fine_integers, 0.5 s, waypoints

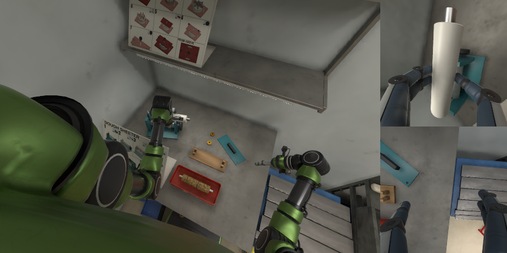R 518 -239 1029, 17 0 -98, 17 -98 3, 126, tips 0 -75 146, 12 74 147, -12 74 147. L 549 367 1074, 61 16 -78, -75 -20 -63, 37, tips 0 27 144, 12 -27 146, -12 -27 147. Base. Head 26 57. Camera 97 31 1834, 49 24 -84, 44 -90 0
51817,-23940,102923,31033,2716,2732,12610,0,-7485,14559,1151,7365,14673,-1151,7364,14674,54932,36740,107354,-20229,15484,-5577,3678,0,2705,14422,1151,-2682,14642,-1152,-2684,14652,0,0,0,4505,9990

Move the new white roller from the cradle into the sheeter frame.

51795,-23932,102934,31032,2715,2736,12610,0,-7483,14560,1151,7361,14675,-1152,7361,14675,56102,44528,107374,-20695,14909,-5231,2181,0,-797,12820,1151,316,13445,-1151,311,13459,9,-2,1,4477,9987
